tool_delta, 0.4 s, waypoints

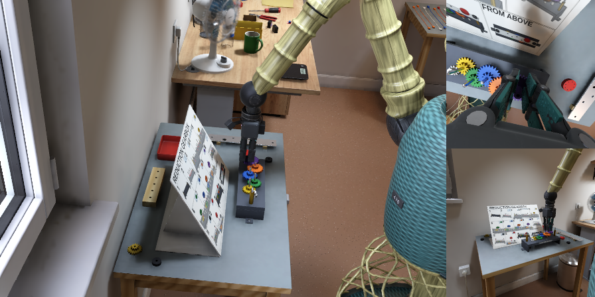R 149 1012 1490, 1 100 -1, 5 1 100, 16. Camera 1123, 4 55 83, 100 -7 0

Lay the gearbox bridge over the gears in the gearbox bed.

R500500494500500500512
